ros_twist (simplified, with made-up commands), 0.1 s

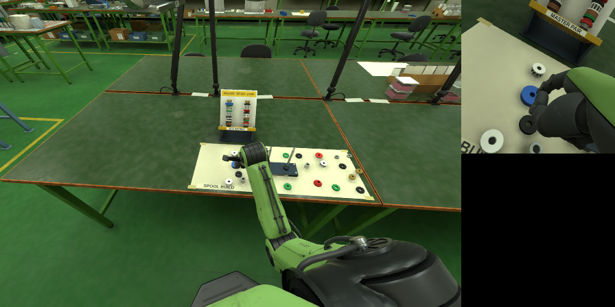R 516 -190 79, -7 17 -98, 91 -39 -13, 0, tips 33 78 95, 29 110 121, 5 40 64, -9 38 59. Base. Head -18 48. Camera 125 -25 663, 64 -21 -74, -31 -95 0

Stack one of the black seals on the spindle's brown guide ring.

twist: {linear: {x: 0.044, y: 0.001, z: 0.006}, angular: {x: 0.35, y: -0.48, z: -0.50}}
gripper: {position: 0.000}
thumb: {thumb_x: 0.000, thumb_y: 0.000, thumb_z: 0.000}
index: {index_x: 0.000, index_y: 0.000, index_z: 0.000}
middle: {middle_x: 0.000, middle_y: 0.000, middle_z: 0.000}
ring: {ring_x: 0.000, ring_y: 0.000, ring_z: 0.000}
cmd_vel: {linear: {x: 0.000, y: 0.000}, angular: {z: 0.00}}
head: {pan: 0.00, tilt: 0.00}
